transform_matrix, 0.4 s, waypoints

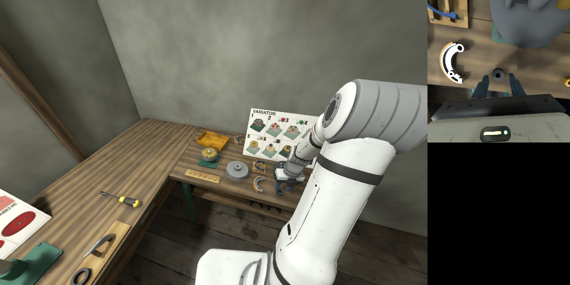R 431 -155 43, 0 0 -100, -1 -100 0, 44. Base. Camera 9 156 662, 77 5 -63, 7 -100 0
matrix: 1.000 -0.008 0.003 0.431 -0.008 -1.000 0.000 -0.155 0.003 0.000 -1.000 0.043; gripper: 0.044
base: 0.000 0.000 0.000

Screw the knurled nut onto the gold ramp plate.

matrix: 1.000 -0.008 0.004 0.429 -0.008 -1.000 0.000 -0.154 0.004 0.000 -1.000 0.016
